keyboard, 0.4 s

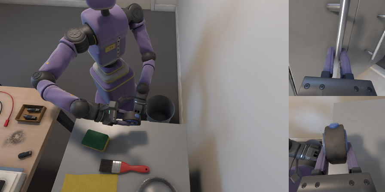R -64 568 255, 86 51 2, 2 0 -100, 32. L -47 762 326, -24 57 -79, 5 82 58, 11. Camera 799, 0 84 54, 100 0 0

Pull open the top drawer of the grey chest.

R> f1 s1 x32 L> d1 f1 w9 x11
